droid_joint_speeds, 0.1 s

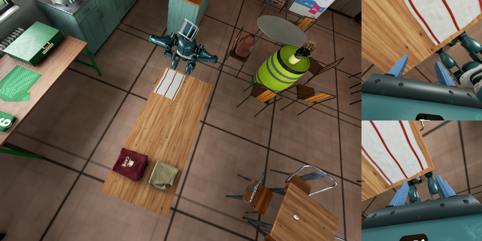R joints 113 43 -82 113 -65 104 -93, 365 -150 1050, 1 0 -100, -21 -98 -1, 69. L joints 126 48 -102 108 118 -98 7, 399 201 1051, 0 0 -100, -79 -61 0, 70. Torso joints 306. Base. Camera 1833 320 2724, -37 1 -93, -35 93 15

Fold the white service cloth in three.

[-0.05, -0.04, -0.10, -0.11, -0.13, -0.07, 0.36, 0.37, -0.11, -0.10, 0.01, -0.06, -0.07, 0.07, -0.17, 0.34, 0.000, 0.000, 0.000, 0.00]
